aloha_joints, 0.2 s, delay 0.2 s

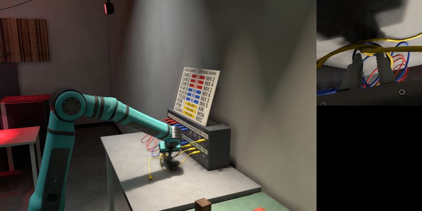R joints -23 9 110 53 55 -98, 648 411 34, -2 70 -71, -100 -2 0, 23. Camera 386 -944 604, 15 97 -20, 99 -16 -1
[-0.406, 0.158, 1.916, 0.924, 0.960, -1.703, 0.21]

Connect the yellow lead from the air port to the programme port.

[-0.408, 0.168, 1.931, 0.941, 0.942, -1.729, 0.21]
